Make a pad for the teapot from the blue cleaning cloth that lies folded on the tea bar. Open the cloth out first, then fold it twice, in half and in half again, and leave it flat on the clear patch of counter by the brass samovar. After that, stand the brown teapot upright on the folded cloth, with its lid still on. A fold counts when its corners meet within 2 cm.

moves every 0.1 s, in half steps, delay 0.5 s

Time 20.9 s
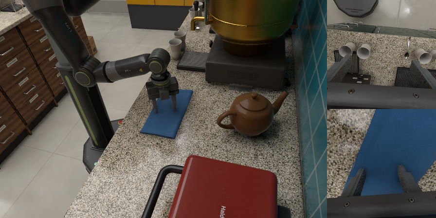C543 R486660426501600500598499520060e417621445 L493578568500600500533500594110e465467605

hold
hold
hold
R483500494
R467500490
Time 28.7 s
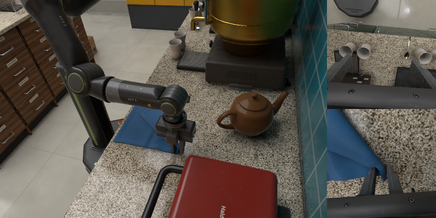C543 R495660377500600500594500467026e429603407 L493578567500600500533500594110e465467606

R458496552498466498500
R456502554498464498500
R456502554498462498496
R456502554498462498500
R458502554498464498500
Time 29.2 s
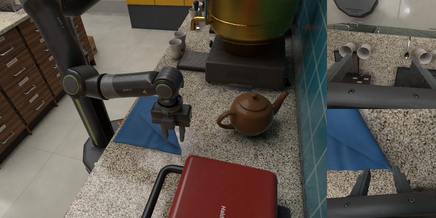C543 R493647381501600498598499478041e425604406 L493578567500600500533500594110e465467606

R458502554498464498500
R458502554498464498496
R456502554498464498500
R456502554498464498500
R458502552498464498500
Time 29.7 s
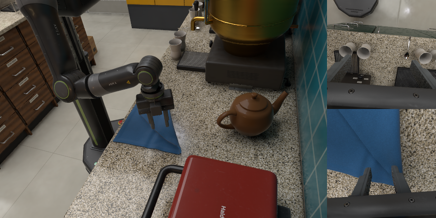C543 R481648396504600496599496513037e412613414 L493578567500600500533500594110e465467605

R460502549498466498497
R465502541498472498500
R474502531500478498500
R486502518500488500500
R495500505
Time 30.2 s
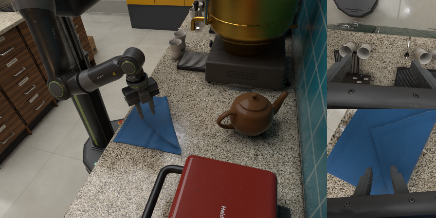C543 R470649411508600496588495546033e400620426 L493578567500600500533500594110e465467605

hold
hold
hold
hold
hold
